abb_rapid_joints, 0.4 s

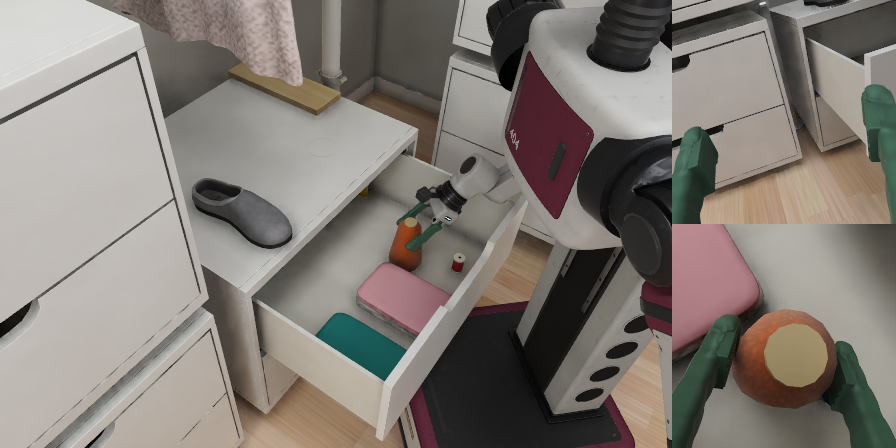R joints -47 10 81 -72 15 -106, 151 -307 96, 63 2 -78, 2 -100 0, 59. L joints -11 43 61 141 -82 62, 299 326 232, 53 -84 -7, -84 -54 3, 100. Torso joints 494. Camera 461 520 1020, -12 -68 -72, -99 15 1
T_ROB_R: MoveAbsJ [-46.8,10.3,81.0,-71.8,14.7,-105.6], vmax, fine, tool0;
T_ROB_R: g_MoveTo 58.9;
T_ROB_L: MoveAbsJ [-10.6,43.4,61.1,141.4,-82.3,61.8], vmax, fine, tool0;
T_ROB_L: g_MoveTo 100.0;
Set_torso [493.9];

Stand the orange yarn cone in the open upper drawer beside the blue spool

T_ROB_R: MoveAbsJ [-46.8,10.0,81.0,-71.8,14.2,-106.2], vmax, fine, tool0;
T_ROB_R: g_MoveTo 84.0;
T_ROB_L: MoveAbsJ [-10.6,43.4,61.2,141.5,-82.2,61.9], vmax, fine, tool0;
